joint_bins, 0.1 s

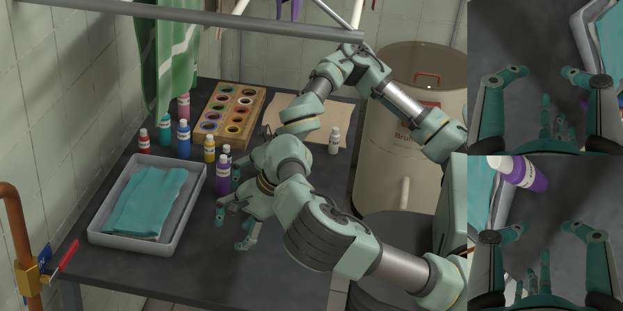R joints 119 25 -102 107 -119 94 54, 534 -80 70, 42 0 -91, -91 1 -42, 60, tips 0 -38 147, 33 19 147, -33 19 147. L joints 122 22 -108 106 -114 88 57, 535 66 70, 43 0 -90, 90 -1 43, 60, tips 0 38 147, 33 -19 147, -33 -19 147. Torso joints 65. Base. Camera 314 1123 1027, 18 -80 -57, -97 -23 3

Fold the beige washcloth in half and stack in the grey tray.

129 128 128 127 129 128 127 108 128 128 128 128 128 128 128 128 128 128 128 128 128 128 128 128 108 128 128 128 128 128 128 128 128 128 127 128 128 128
